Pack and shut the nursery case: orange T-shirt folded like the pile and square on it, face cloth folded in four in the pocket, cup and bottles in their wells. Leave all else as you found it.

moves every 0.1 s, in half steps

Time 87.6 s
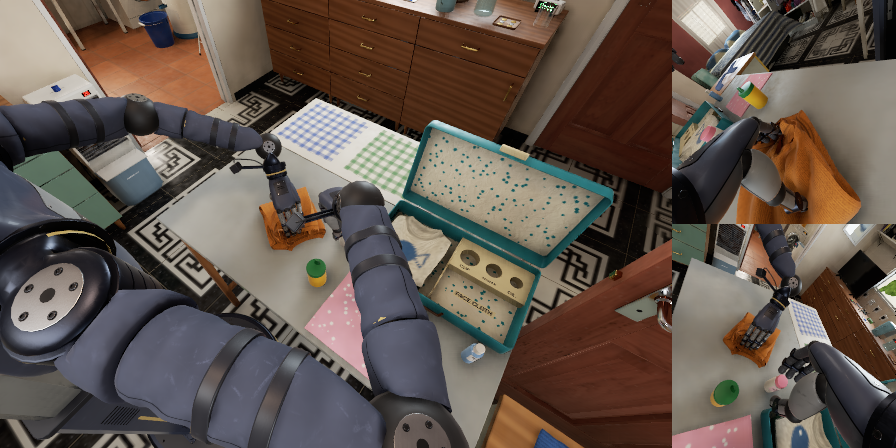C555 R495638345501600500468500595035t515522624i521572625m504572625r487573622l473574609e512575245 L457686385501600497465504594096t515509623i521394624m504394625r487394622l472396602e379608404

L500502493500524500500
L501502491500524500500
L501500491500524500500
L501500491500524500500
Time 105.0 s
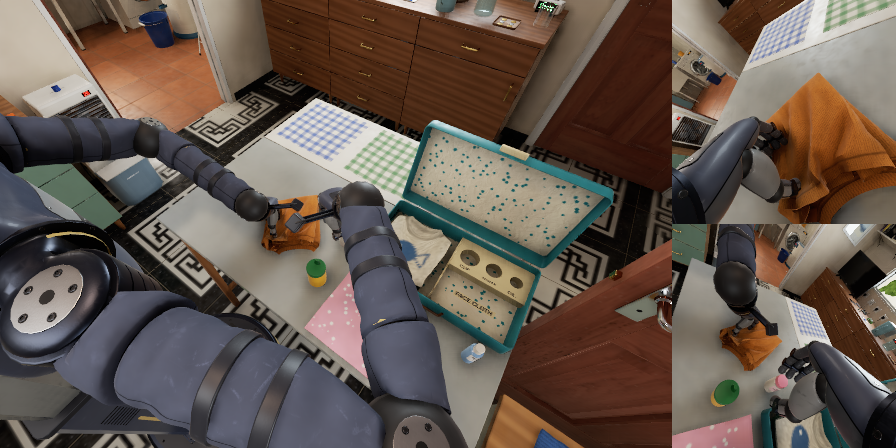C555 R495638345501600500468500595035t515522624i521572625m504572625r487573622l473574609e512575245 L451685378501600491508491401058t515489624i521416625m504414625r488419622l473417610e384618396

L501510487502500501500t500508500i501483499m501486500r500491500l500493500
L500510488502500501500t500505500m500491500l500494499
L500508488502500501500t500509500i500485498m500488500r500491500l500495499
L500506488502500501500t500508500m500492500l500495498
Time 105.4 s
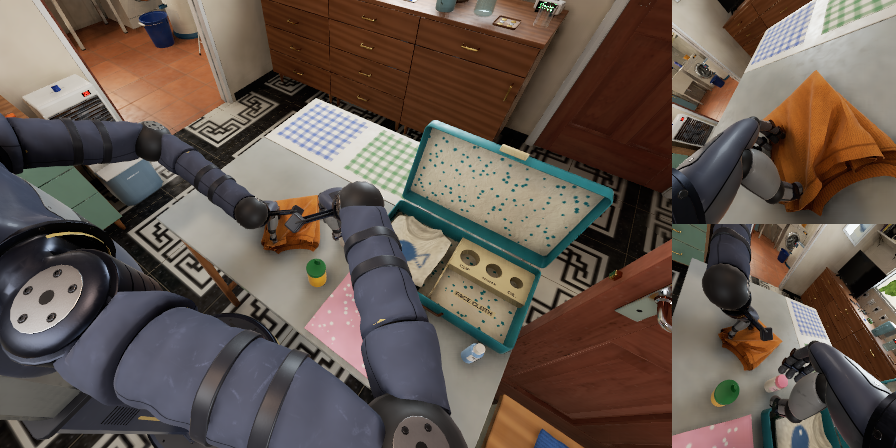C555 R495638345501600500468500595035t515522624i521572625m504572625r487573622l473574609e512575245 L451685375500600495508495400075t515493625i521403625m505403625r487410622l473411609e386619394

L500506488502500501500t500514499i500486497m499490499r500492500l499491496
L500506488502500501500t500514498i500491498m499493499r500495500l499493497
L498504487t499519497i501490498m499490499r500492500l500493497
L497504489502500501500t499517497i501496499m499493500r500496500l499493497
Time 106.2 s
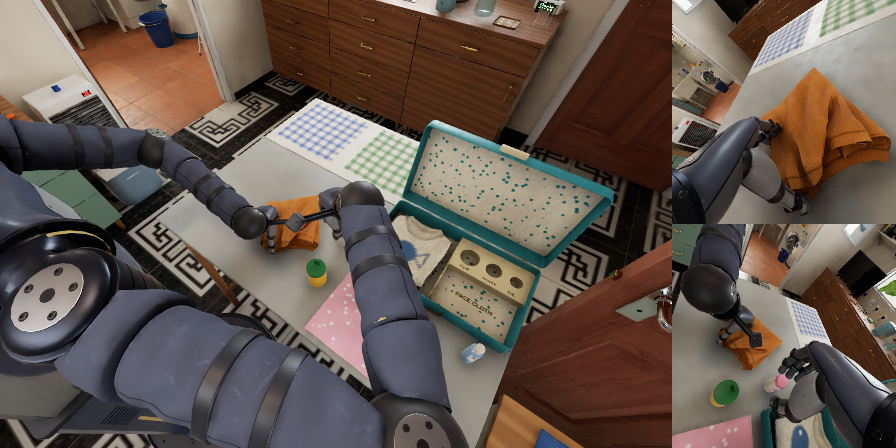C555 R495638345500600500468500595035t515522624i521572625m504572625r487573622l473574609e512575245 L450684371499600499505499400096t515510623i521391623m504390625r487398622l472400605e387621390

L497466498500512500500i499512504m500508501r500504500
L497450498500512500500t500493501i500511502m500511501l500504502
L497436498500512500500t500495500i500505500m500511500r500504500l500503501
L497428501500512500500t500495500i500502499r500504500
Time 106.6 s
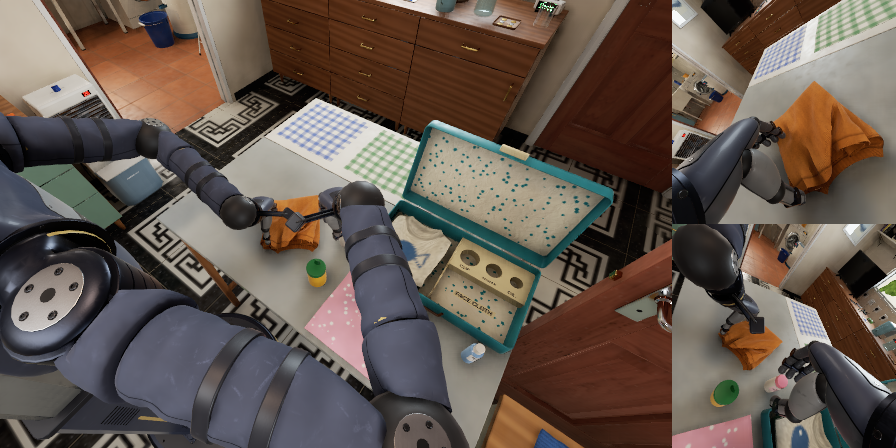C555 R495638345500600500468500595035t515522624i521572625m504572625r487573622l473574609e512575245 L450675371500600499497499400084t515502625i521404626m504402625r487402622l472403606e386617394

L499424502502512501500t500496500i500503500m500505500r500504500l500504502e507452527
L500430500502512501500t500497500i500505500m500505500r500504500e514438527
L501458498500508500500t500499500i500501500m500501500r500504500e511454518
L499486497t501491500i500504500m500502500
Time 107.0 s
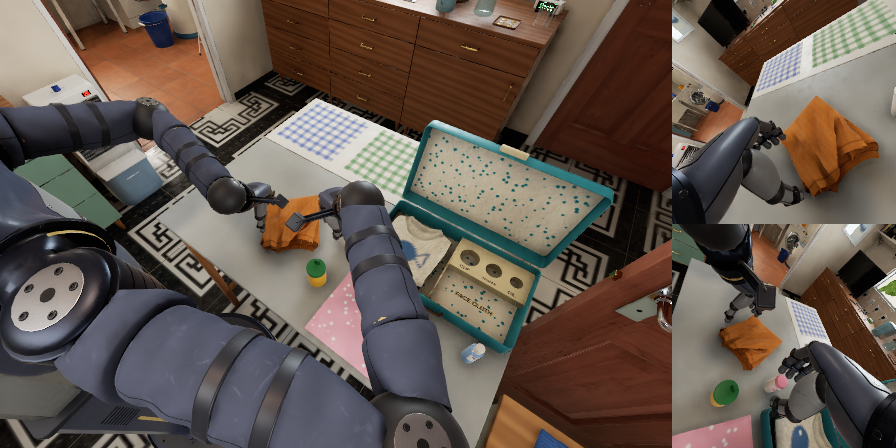C555 R495638345500600500468500595035t515522624i521572625m504572625r487573622l473574609e512575245 L450661371500600500489500401076t515498624i521407625m504407625r488408622l472408608e388607399

Lt500499500i500502500
L499500502t500493500i500505500m500503500
Lt500503500i500501500m500501500
Lt500503500i500499500
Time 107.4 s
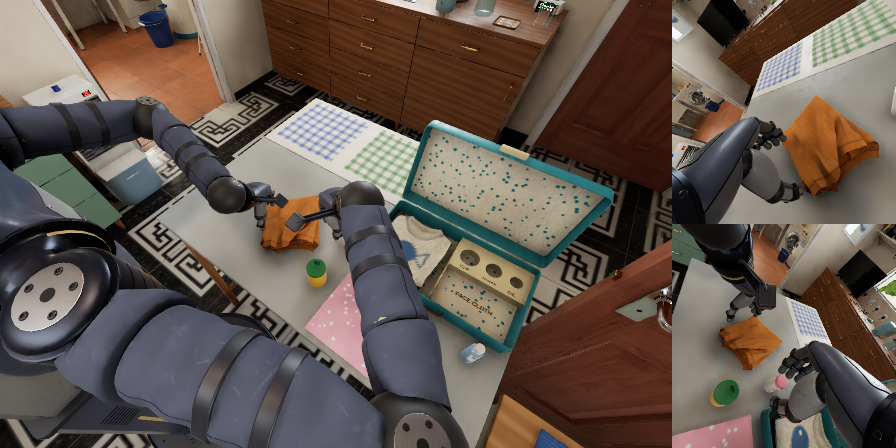C555 R495638345500600500468500595035t515522624i521572625m504572625r487573622l473574609e512575245 L450661371500600500489500401069t515494625i521411625m504410625r488409622l472408608e388607400

L490490513500504500500t500499500i500501500m500501500r500503500l500502501e491480516
L476474534500512500500t500492500i500504500m500502500e470450543
L463460552500518500500t500496500m500505500r500504500l500505501e449442556
L457456558500518500500i500501500m500501500r500504500e437450553
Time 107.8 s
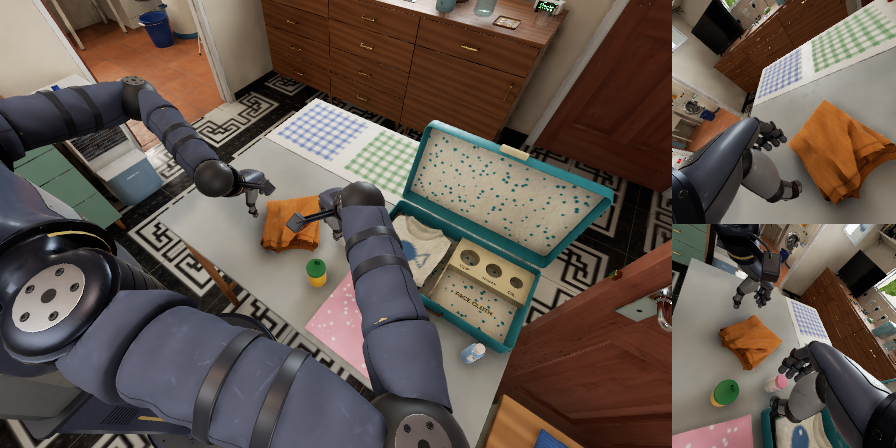C555 R495638345500600500468500595035t515522624i521572625m504572625r487573622l473574609e512575245 L444655379500600500480500402062t515490625i521414625m504413625r488412622l473413610e382599407

L458456557500518500500t501489499i500507500m500504500r500506500l500505500
L460456553500518500500t500498500i500503500m500503500r500502500l500498499
L462456554500518500500t500497500i500505500m500505500r500505500l499497498
L460458558500518500500i500503500m500505500l499496498
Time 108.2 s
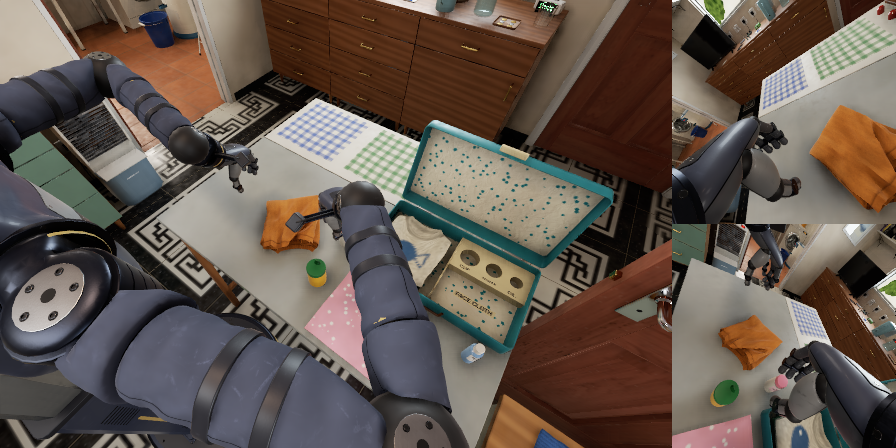C555 R495638345500600500468500595035t515522624i521572625m504572625r487573622l473574609e512575245 L436647389500600500469500405054t515486625i521418626m504416625r488417622l473417611e366590416

L459460559500518500500t500497500i500505500m500505500r500505500l499504498e412456528
L458460561500518500500i500505500m500505500r500505500
L466468547500514500500t500496500i500503500m500501500
L483484522500508500500t501487498i500507499m500504499
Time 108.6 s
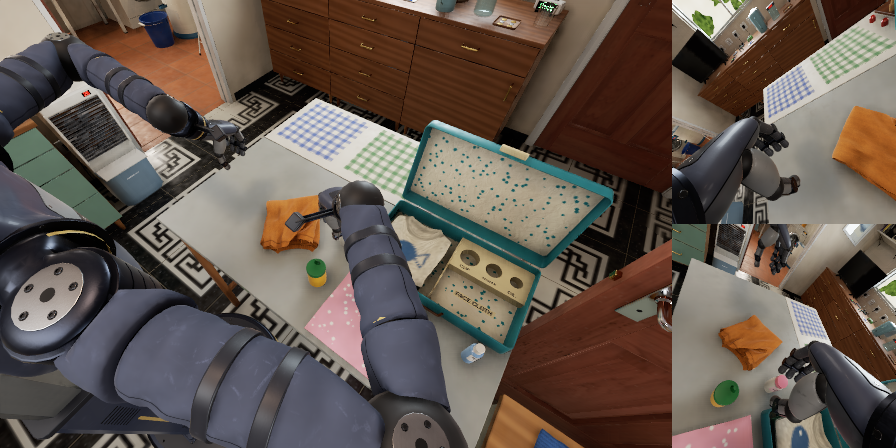C555 R495638345500600500468500595035t515522624i521572625m504572625r487573622l473574609e512575245 L428639401500600500457500410046t515483625i521423626m504421625r488423622l473421609e348582421

Lt500499500i500501500m500502500
Li500499500m500502500
L503500499
hold
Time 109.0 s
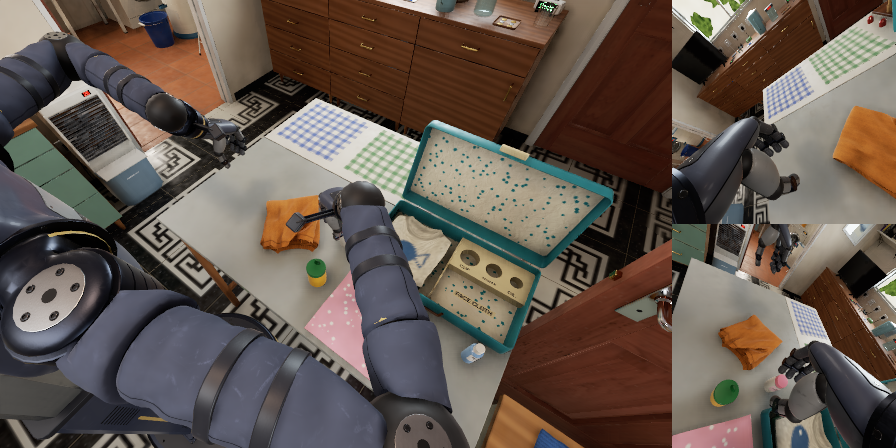C555 R495638345500600500468500595035t515522624i521572625m504572625r487573622l473574609e512575245 L428638402500600500456500410043t515481624i521424625m504424625r488424622l473421609e347582421

hold
Lt500501500 B500500496
B500500489
B500500481
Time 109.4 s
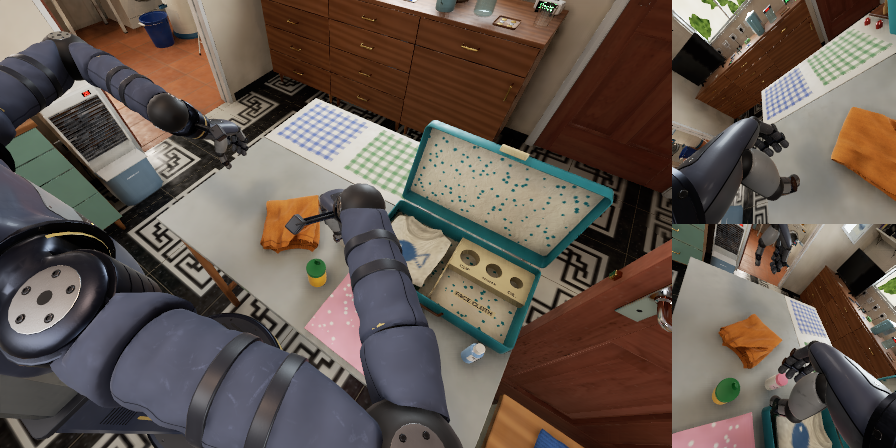C555 R496638343501600500470500595035t515522624i521572625m504572625r487573622l473574609e511575244 L430638401500600500454500411043t515482624i521424625m504424625r488424622l473421609e349582421

B500500474
R501500498 L501500498 B500500467
L501500498 B500500460
R501500498 B500500453
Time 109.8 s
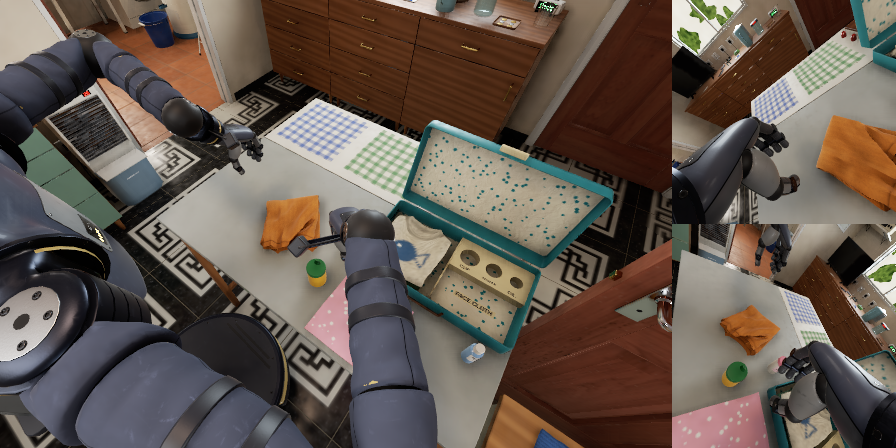C555 R501638330501600500480500598035t515522624i521572625m504572625r487573622l473574609e506575231 L441638395500600500445500417044t515482624i521424625m504424625r488424622l473421609e361582423

B500500447
R499500497 B500500441
R499500497 L501500498 B500500436
B500500432
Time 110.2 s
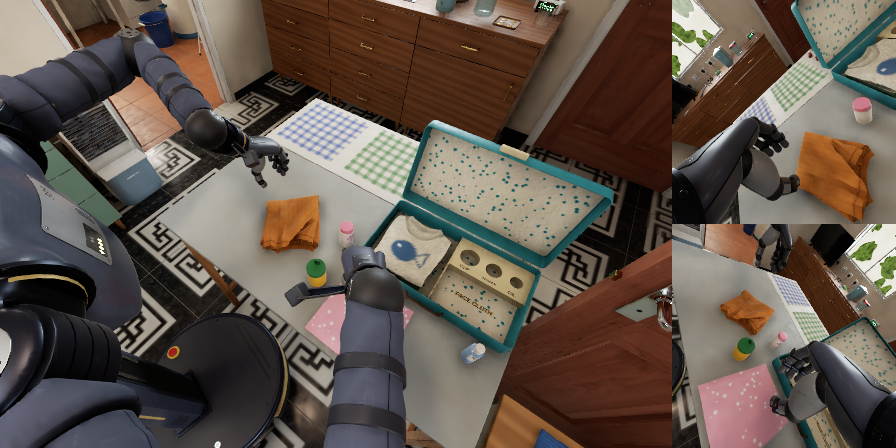C555 R505638307501600500498500600035t515522624i521572625m504572625r487573622l473574609e493575210 L459638382500600500431500428044t515482624i521424625m504424625r488424622l473421609e384582424

B500500428
B500500424
B500500420
B500500418
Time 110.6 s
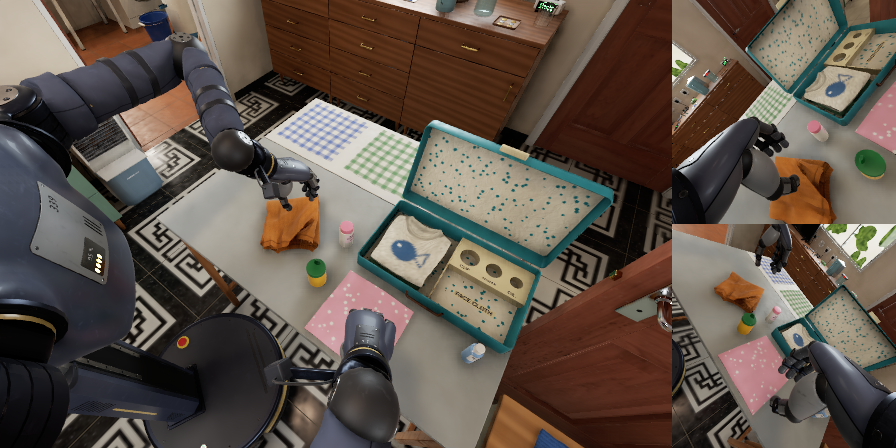C555 R505638277501600500521500598035t515522624i521572625m504572625r487573622l473574609e472575186 L477638361500600500416500446044t515482624i521424625m504424625r488424622l473421609e414582420

B500500417
R498498499 B500500416
L500498500 B500500415
B500500416
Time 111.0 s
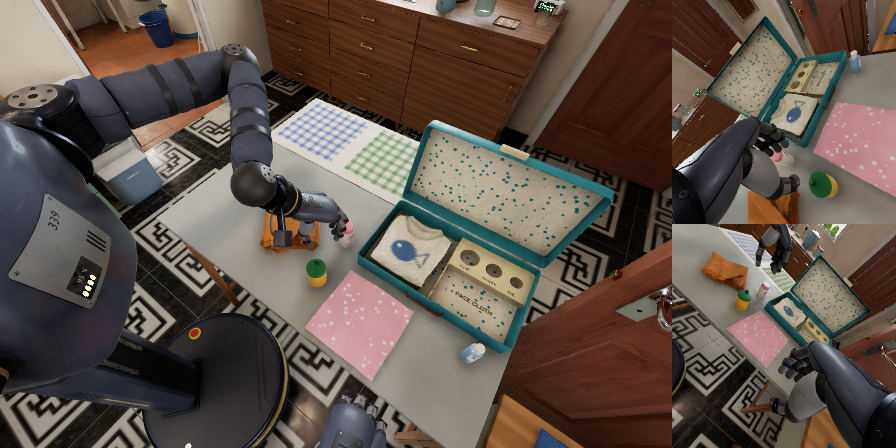C555 R498638246500600500545500589035t515522624i521572625m504572625r487573622l473574609e442575166 L491638334500600500405500469044t515482624i521424625m504424625r488424622l473421609e445582407

R500500500 B500500417
B500500419
B500500421
B500500424
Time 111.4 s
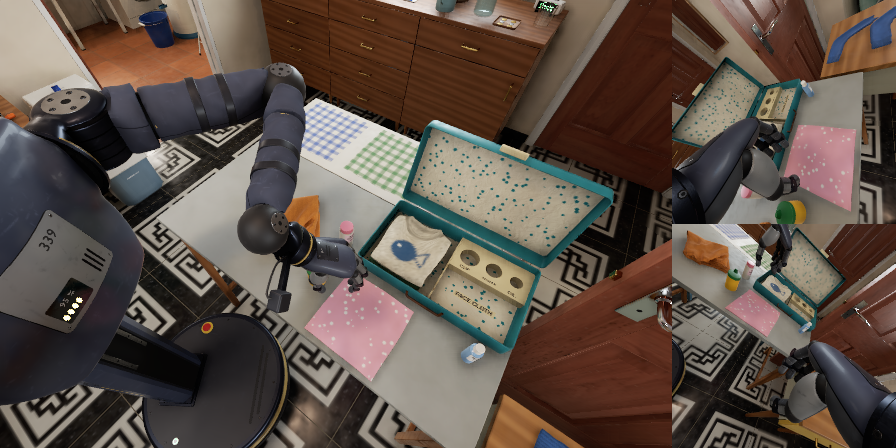C555 R483638219501600500565500576035t515522624i521572625m504572625r487573622l473574609e410575154 L498638305500600500400500492044t515482624i521424625m504424625r488424622l473421609e470582387

B500500428
B500500433
L499500502 B500500438
B500500443
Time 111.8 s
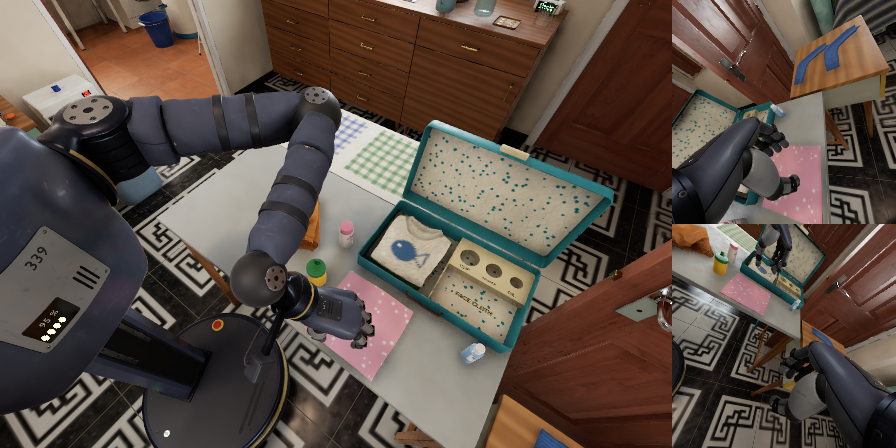C555 R468638201501600500577500563035t515522624i521572625m504572625r487573622l473574609e381575151 L498638284500600500401500510044t515482624i521424625m504424625r488424622l473421609e488582366

B500500449
B500500456
R501500503 B500500462
L501500503 B500500469
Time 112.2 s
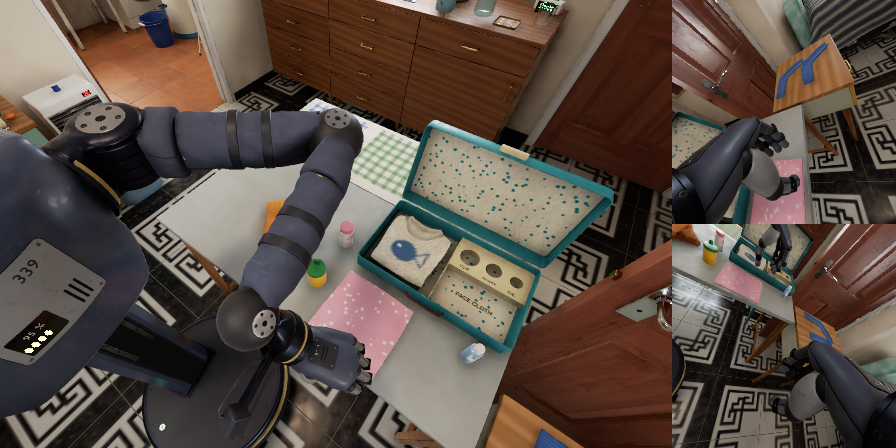C555 R454638189500600500586500551035t515522624i521572625m504572625r487573622l473574609e361575152 L496638266500600500403500525044t515482624i521424625m504424625r488424622l473421609e497582351

B500500476
R502498501 B500500484
R503498502 L501500503 B500500492
B503500498
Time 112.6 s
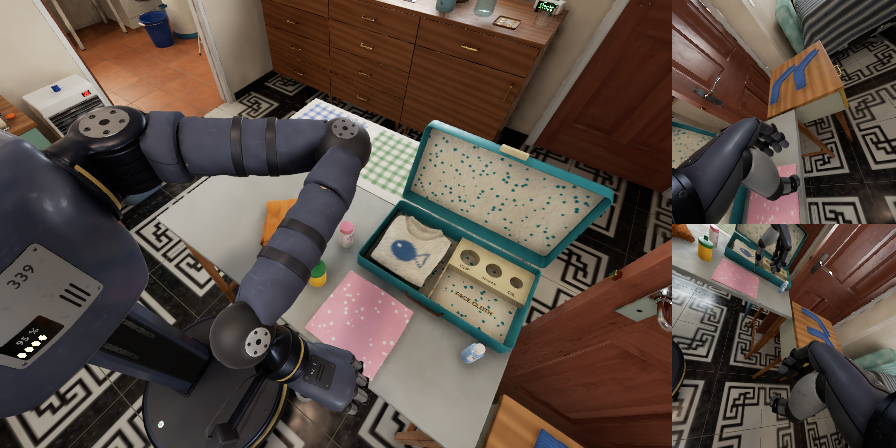C555 R450638186500600500588500547035t515522624i521572625m504572625r487573622l473574609e354575153 L495638262500600500404500529044t515482624i521424625m504424625r488424622l473421609e500582345

B512500500
B526500500
B539500500
B549500500
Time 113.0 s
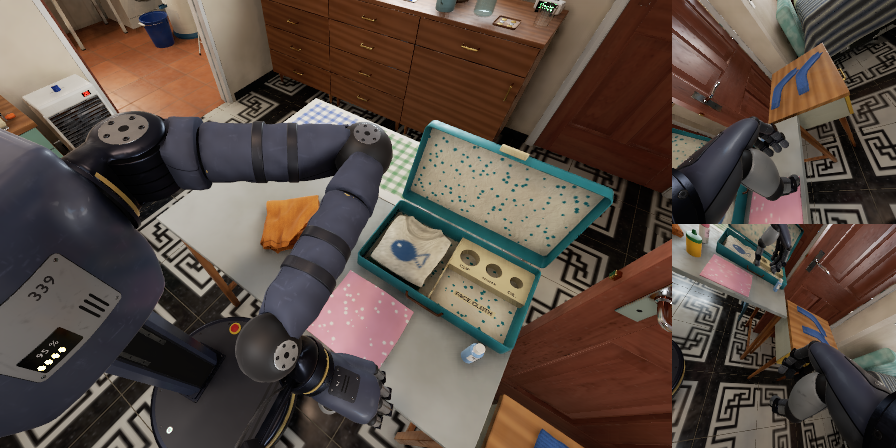C555 R461638181501600499588500547035t515522624i521572625m504572625r487573622l473574609e363575149 L506638257500600500404501529044t515482624i521424625m504424625r488424622l473421609e509582341

B556500499
B561500499
B563500499
B561500499
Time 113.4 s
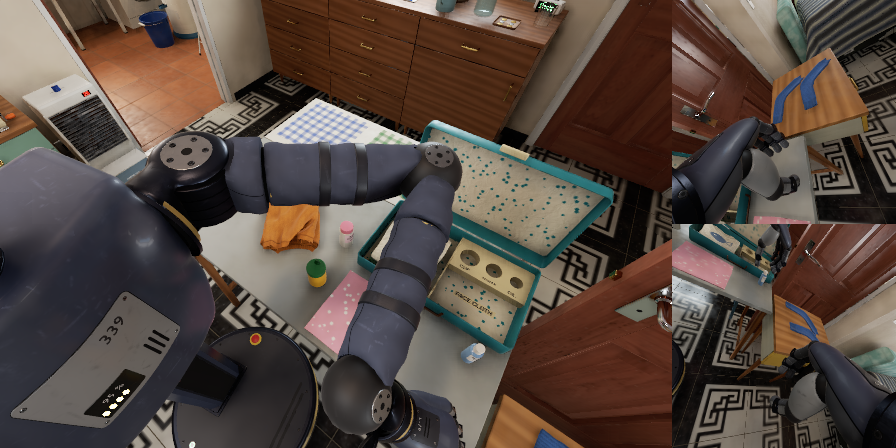C555 R485638170500600500588500547035t515522624i521572625m504572625r487573622l473574609e386575138 L530638245500600500404500529044t515482624i521424625m504424625r488424622l473421609e532582330

B556500499
B548500499
B538500499
B525500499
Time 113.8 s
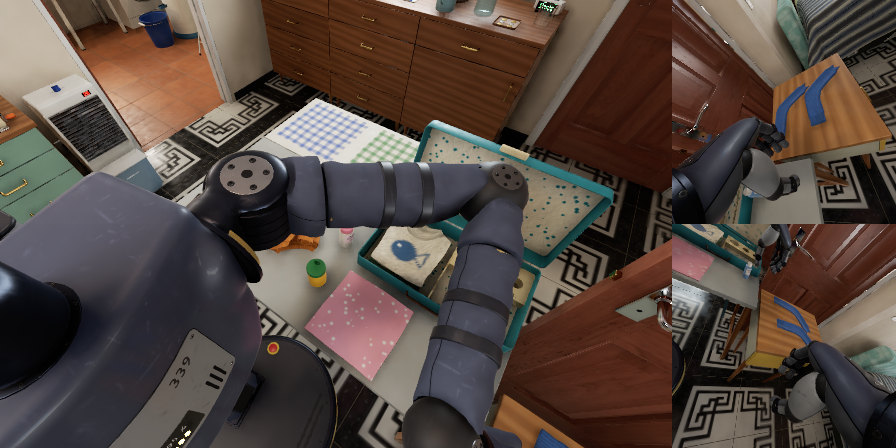C555 R503638161500600500588500547035t515522624i521572625m504572625r487573622l473574609e405575129 L548639237500600500404500529044t515482624i521424625m504424625r488424622l473421609e552582320

B512500500
B503500503
B499500509
B499500517
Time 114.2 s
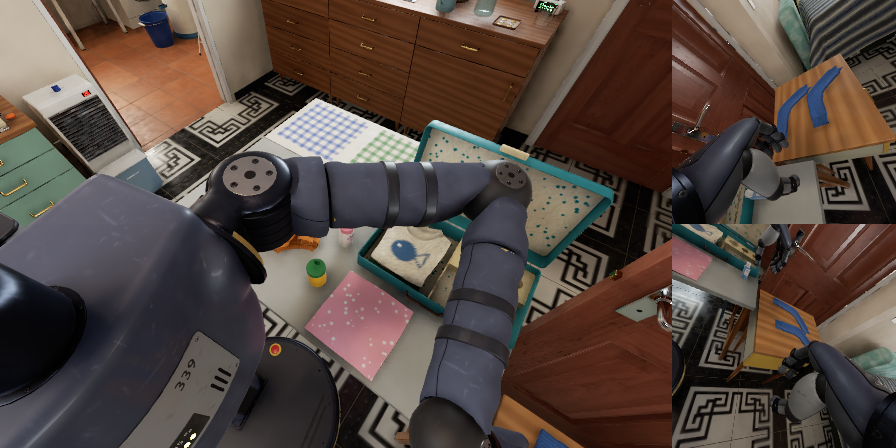C555 R504638162501600500588500548035t515522624i521572625m504572625r487573622l473574609e409575128 L549638238500600500404500528044t515482624i521424625m504424625r488424622l473421609e554582320

B500500525
L503502502 B500500532
B500500539
B500500545
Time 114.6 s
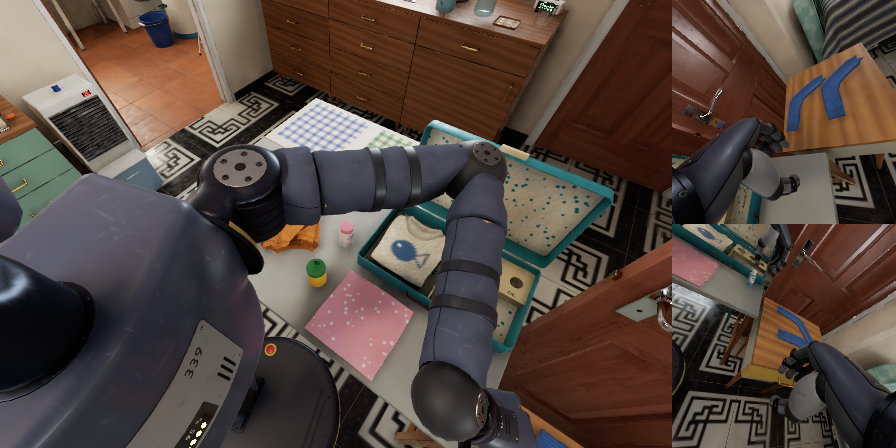C555 R514638168500600500583500555035t515522624i521572625m504572625r487573622l473574609e422575126 L551638248500600500402500520044t515482624i521424625m504424625r488424622l473421609e549582331

R498498503500498500500 B500500552
R501500503 B500500557
B500500563
B500500567
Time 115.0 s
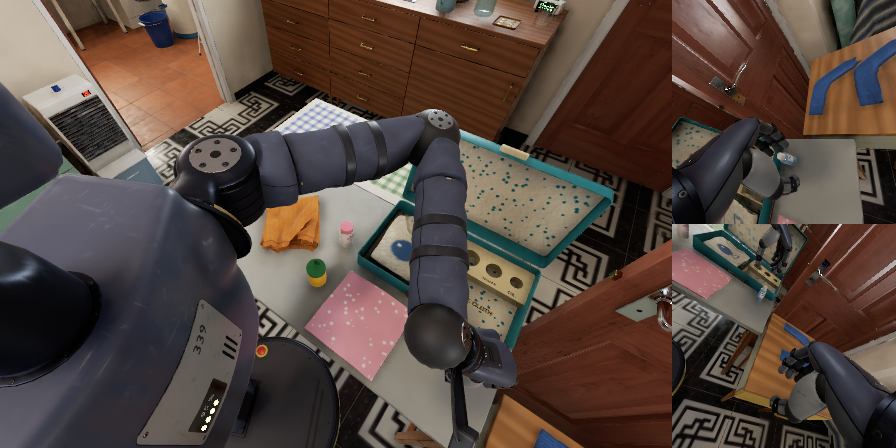C555 R532638186500600500570500571035t515522624i521572625m504572625r487573622l473574609e446575126 L553638271500600500400500500044t515482624i521424625m504424625r488424622l473421609e536582350

L499500502 B500500572
B500500576
B500500579
L499500502 B500500581
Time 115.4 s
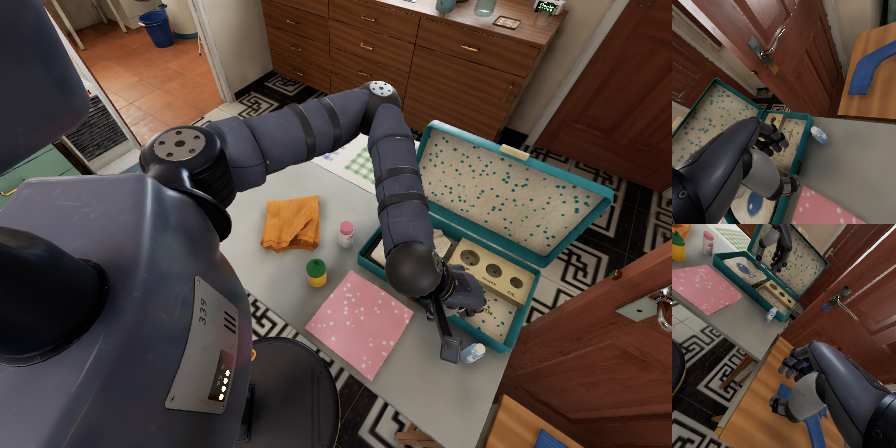C555 R547638211500600500552500585035t515522624i521572625m504572625r487573622l473574609e477575133 L548638299500600500403500477044t515482624i521424625m504424625r488424622l473421609e515582371

R502500501 B500500583
B500500584
B500500584
B500500584
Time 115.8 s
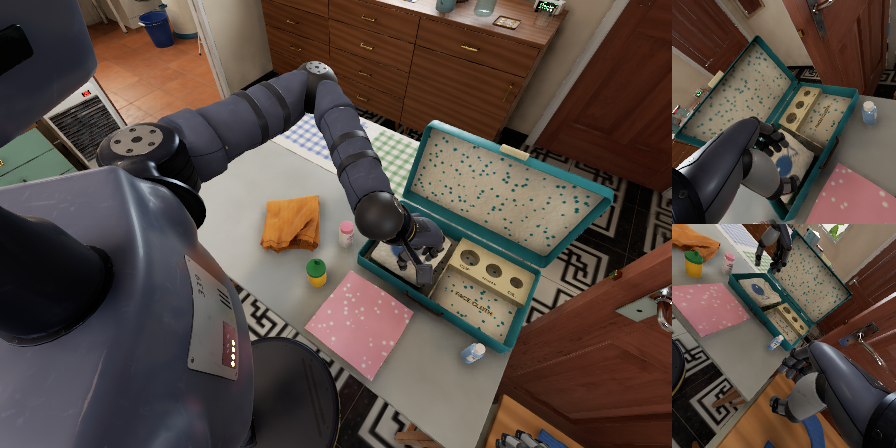C555 R558638242500600500529500596035t515522624i521572625m504572625r487573622l473574609e510575148 L537638327500600500411500454044t515482624i521424625m504424625r488424622l473421609e486582388

B500500584
B500500582
B500500580
B500500577
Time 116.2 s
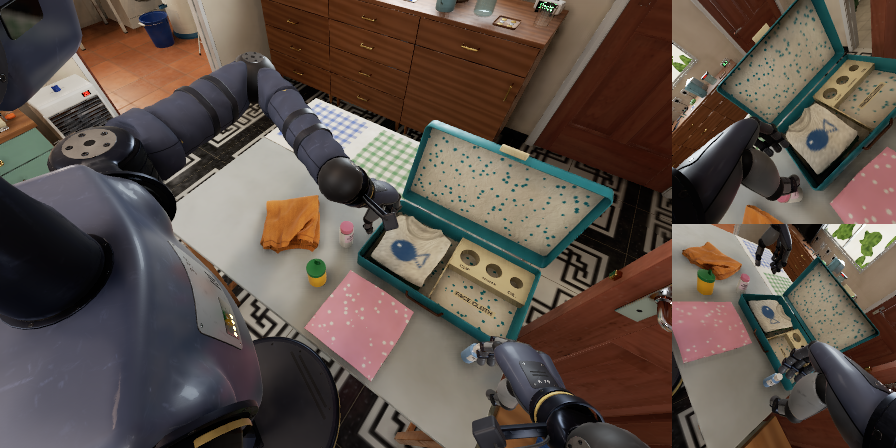C555 R561638273500600500505500600035t515522624i521572625m504572625r487573622l473574609e536575171 L519638351500600500425500434044t515482624i521424625m504424625r488424622l473421609e455582398

B500500573
B500500568
B500500563
B500500558
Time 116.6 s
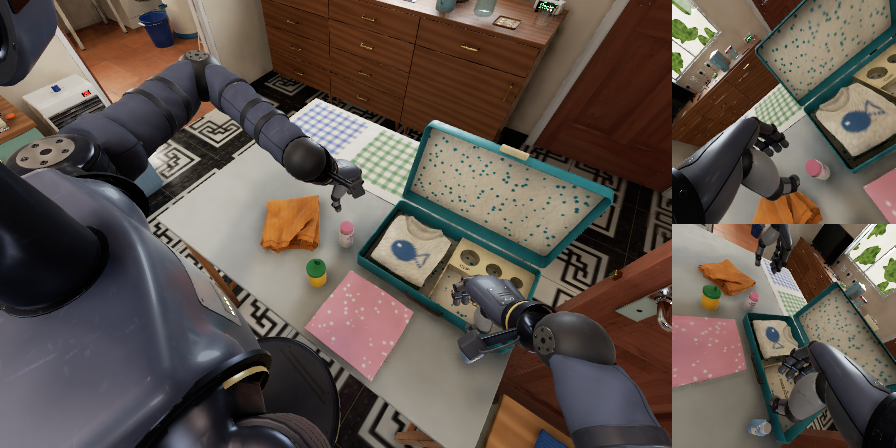C555 R557638298500600500485500599035t515522624i521572625m504572625r487573622l473574609e554575194 L501638366500600500440500420044t515482624i521424625m504424625r488424622l473421609e428582400

B500500553
R499500497 B500500547
B500500540
L503500499 B500500533
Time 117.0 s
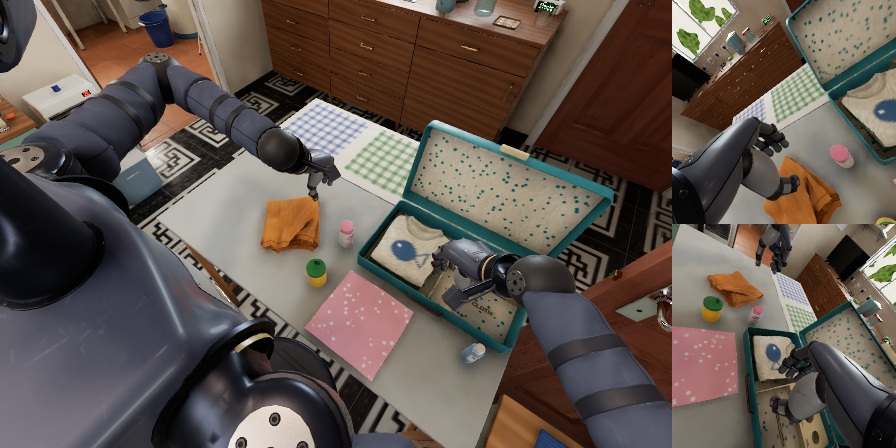C555 R551638314500600500472500596035t515522624i521572625m504572625r487573622l473574609e563575212 L487638374500600500451500413044t515482624i521424625m504424625r488424622l473421609e409582397

B500500525
R501500498 B500500518
R502500497500502500500 L501498498 B500500511
hold
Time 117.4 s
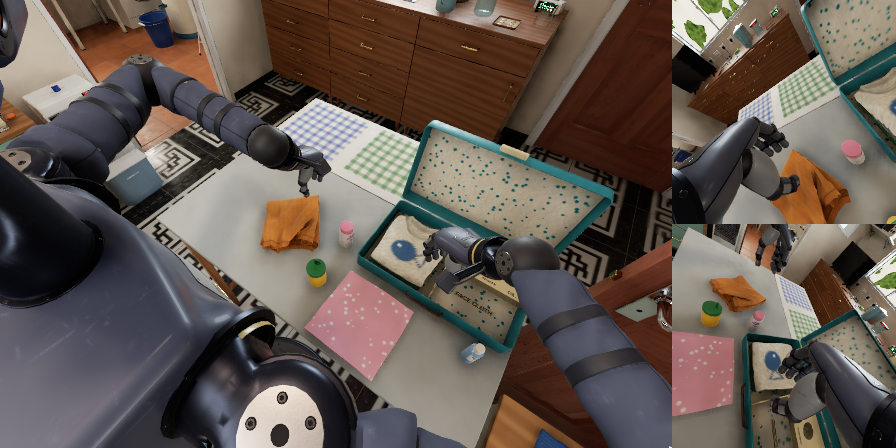C555 R549638320500600500468500595035t515522624i521572625m504572625r487573622l473574609e566575220 L482638377500600500456500410044t515482624i521424625m504424625r488424622l473421609e401582396

hold
hold
hold
hold
R477498528t500499500l500501500 L479504513500496500500
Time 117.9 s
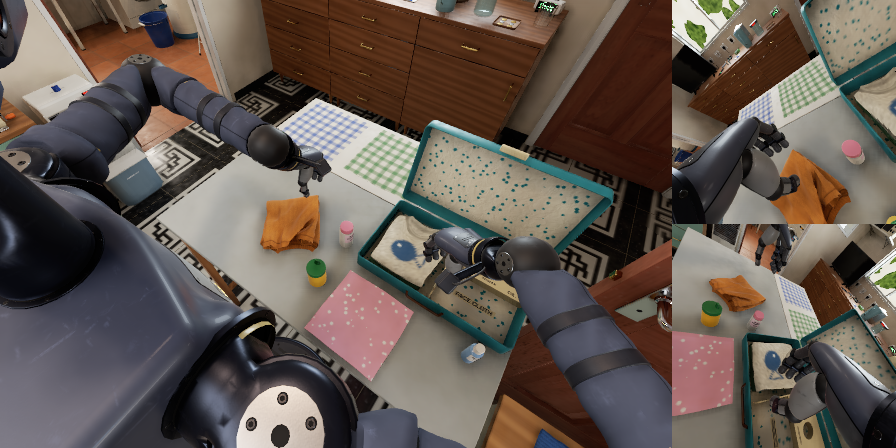C555 R549638320500600500468500595035t515522624i521572625m504572625r487573622l473574609e566575220 L482638377500600500456500410044t515482624i521424625m504424625r488424622l473421609e401582396

R455498557500498500500i500501500m500501500r500501500 L455508525500494500500
R444500569 L448510530500492500500
R446502570500498500500t500499500m500501500l500501500 L451510529500492500500
R449502565500498500500 L454510527500492500500
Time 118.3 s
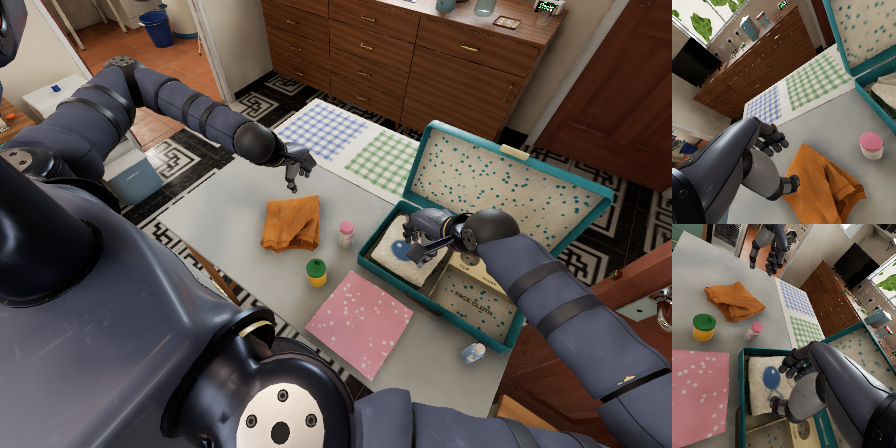C555 R539638333500600500467500594036t515521624i521573625m504573625r487573622l472575609e571574236 L472640382500600500461500408044t515482624i521424625m504424625r488424622l473421609e390583396

R452502560t500499500i500501500m500501500r500501500l500501500e509490584 L456512523500492500500t500499500l500501500e450500494
R453504558500498500500e503488583 L456516523500492500500m500501500e451498493
R452504560t500499500m500501500l500501500 L456518528500492500500e452502491
R452508560502498501500 L460520530500492500500e459502490
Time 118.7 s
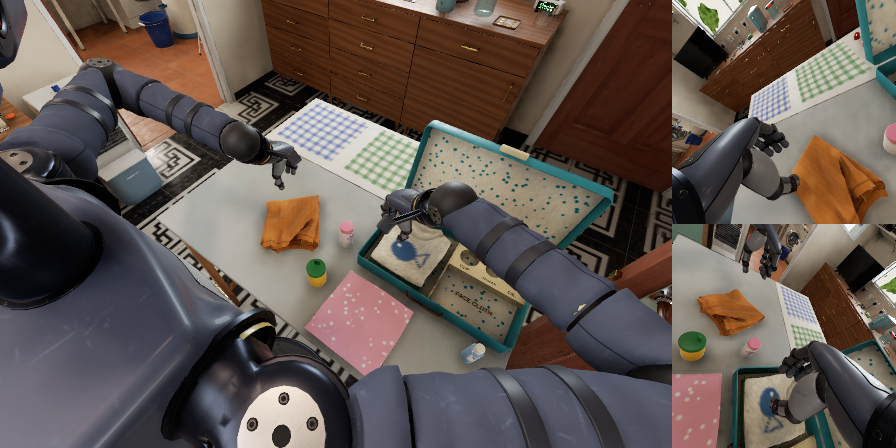C555 R528639346500600499466501594038t514520624i521574625m504574625r487574622l472576609e572572254 L463643388500600500466500406043t515482624i521424625m504424625r488424622l473422609e379583394

R452512560t501498500i500501500m500501500r500501500l500501500 L465520528499492502500i500501500
R453512558500498500500 L469520521499492502500
R454510556500498500500l500501500 L472518516500492500500
R453510558 L476520514500492500500
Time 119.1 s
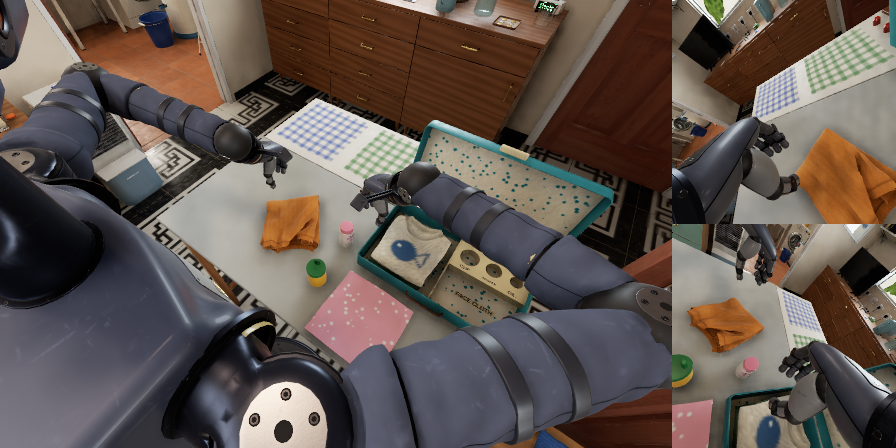C555 R518642359500600499464501593041t515519624i521575625m504575625r487575622l472577609e569574271 L456648393500600500472500404042t515482624i521425625m504424625r488424622l473422609e372584392

R450508559500498500500 L479520513500492500500
R449510561499498502500e472506576 L481522512499492497500
R450516559496498502500e466506575 L485522510496492495500
R453522558495498504500e463512571 L483524509494494494500
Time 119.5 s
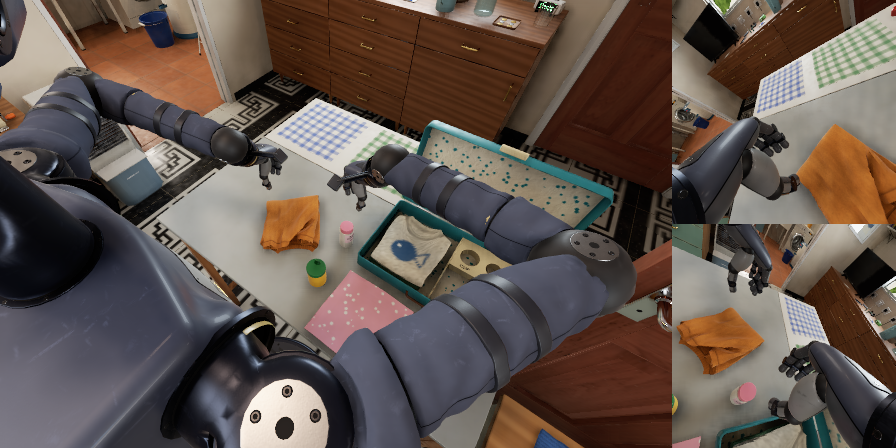C555 R508644370499600498463501593041t515519624i521575625m504575625r487575622l472577609e563576288 L452652395501600499477499403042t515482624i521425625m504424625r488424622l473422609e369586391

R455526557495498504500 L482526511494494494500
R456532556495498504500 L484528512496494495500
R457538554495498504500 L487530511496494495500
R455542550494498503500 L488534509494494494500
